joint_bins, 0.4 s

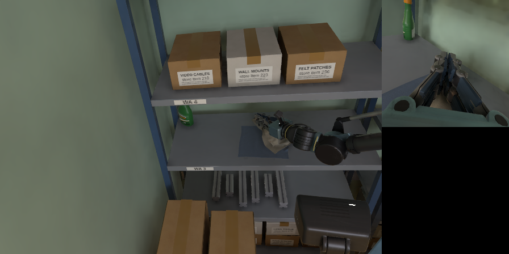R joints -105 9 123 -62 24 -117, 149 772 119, 11 97 -19, 99 -12 0, 3. Camera -683 70 958, 43 66 -62, 77 -62 -12

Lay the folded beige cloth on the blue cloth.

131 142 132 176 125 80 0
